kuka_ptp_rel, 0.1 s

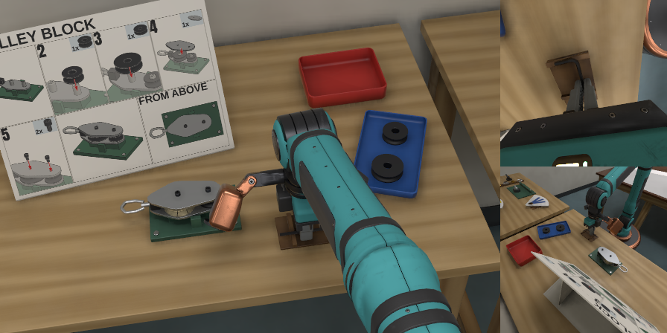R joints 60 2 109 0 70 -85, 357 -516 860, 0 0 -100, -42 91 0, 4. Base. Camera 154 231 1877, 25 -63 -74, -95 -30 -6

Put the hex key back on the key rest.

GRIP(0.1)
